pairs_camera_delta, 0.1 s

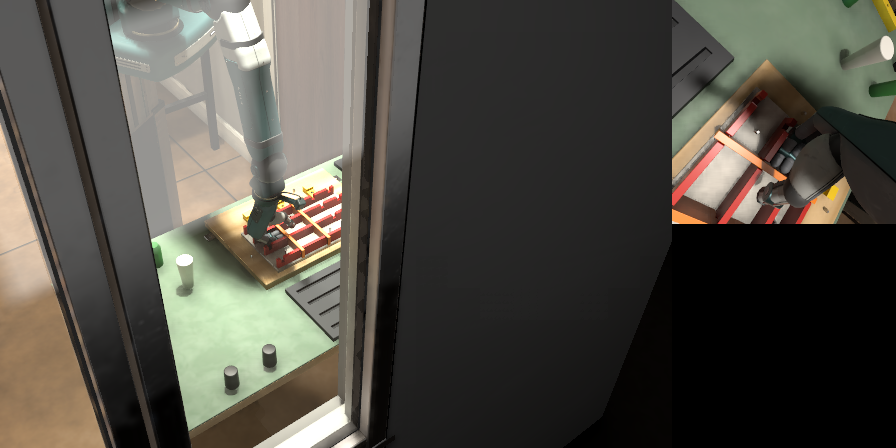R -134 26 1839, 40 31 86, -74 67 10, 23, tips 14 10 125, 21 47 121, 5 50 122. Base. Camera 1257, 1 -75 -66

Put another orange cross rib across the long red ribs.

position x=-2 y=-2 z=-3 grip=-1 thumb thumb_x=+0 thumb_y=+0 thumb_z=+0 index index_x=+0 index_y=+0 index_z=+0 middle middle_x=+0 middle_y=+0 middle_z=+0 | base forward=+0 left=+0 turn_left=+0.0
